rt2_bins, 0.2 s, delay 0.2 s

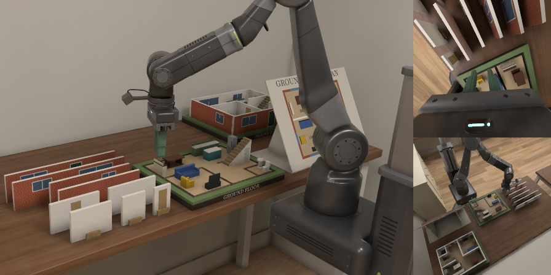R 385 343 936, 0 -1 -100, 93 -38 1, 24. Base. Camera -667 1121 1460, 70 -63 -35, -65 -76 6

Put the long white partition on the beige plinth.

0 122 155 120 126 128 154 199 128 128 128
